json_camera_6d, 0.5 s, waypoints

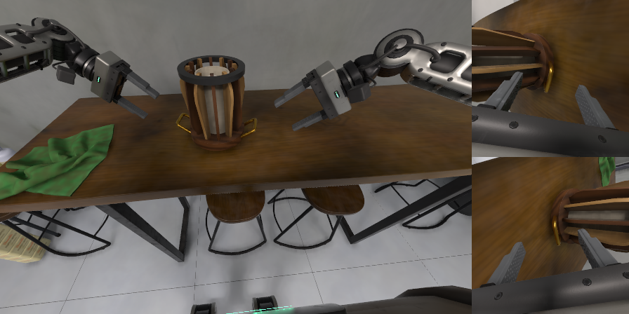R 135 -108 408, -74 38 56, -66 -56 -50, 80. L -244 -145 440, 73 53 44, -67 43 61, 80. Base. Head -5 48. Camera 485, 0 -67 -74
{"right": {"position": [0.135, -0.108, 0.408], "rotation": [-0.124, 0.742, -0.659, -0.663, -0.556, -0.501], "gripper": 0.080}, "left": {"position": [-0.244, -0.145, 0.440], "rotation": [-0.132, 0.735, -0.665, -0.670, 0.428, 0.606], "gripper": 0.080}, "base": [0.000, 0.000, 0.000], "head": [-0.088, 0.836]}

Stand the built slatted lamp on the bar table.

{"right": {"position": [0.161, -0.066, 0.347], "rotation": [-0.128, 0.738, -0.662, -0.663, -0.560, -0.497], "gripper": 0.110}, "left": {"position": [-0.254, -0.105, 0.382], "rotation": [-0.139, 0.736, -0.663, -0.664, 0.428, 0.614], "gripper": 0.110}, "base": [0.000, 0.000, 0.000], "head": [-0.088, 0.835]}
